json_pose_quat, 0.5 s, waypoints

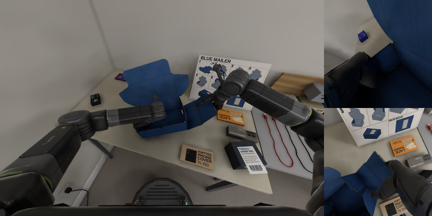R 468 -201 960, 3 65 -76, 43 -69 -58, 62, tips 15 8 124, 20 85 125, 4 85 125, -12 86 122, -27 85 110. L 448 117 821, 15 -3 -99, -8 -100 1, 2, tips 17 -34 122, 20 -53 125, 5 -50 126, -13 -48 122, -28 -49 110. Base. Head 0 49. Camera 80 -3 1411, 64 0 -76, 0 -100 0
{"right": {"position": [0.468, -0.201, 0.960], "rotation": [0.335, -0.916, -0.201, -0.092], "gripper": 0.062, "thumb": [0.015, 0.008, 0.124], "index": [0.020, 0.085, 0.125], "middle": [0.004, 0.085, 0.125], "ring": [-0.012, 0.086, 0.122], "little": [-0.027, 0.085, 0.110]}, "left": {"position": [0.448, 0.117, 0.821], "rotation": [0.010, 0.996, -0.041, 0.073], "gripper": 0.002, "thumb": [0.017, -0.034, 0.122], "index": [0.020, -0.053, 0.125], "middle": [0.005, -0.050, 0.126], "ring": [-0.013, -0.048, 0.122], "little": [-0.028, -0.049, 0.110]}, "base": [0.000, 0.000, 0.000], "head": [-0.002, 0.849]}

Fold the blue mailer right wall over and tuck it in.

{"right": {"position": [0.461, -0.120, 0.981], "rotation": [0.296, -0.929, -0.196, -0.102], "gripper": 0.061, "index": [0.021, 0.085, 0.125], "ring": [-0.012, 0.085, 0.122], "little": [-0.028, 0.089, 0.109]}, "left": {"rotation": [0.010, 0.996, -0.040, 0.073], "gripper": 0.000, "thumb": [0.016, -0.054, 0.115], "index": [0.020, -0.037, 0.118], "middle": [0.005, -0.039, 0.119], "ring": [-0.012, -0.044, 0.120]}, "head": [0.000, 0.848]}
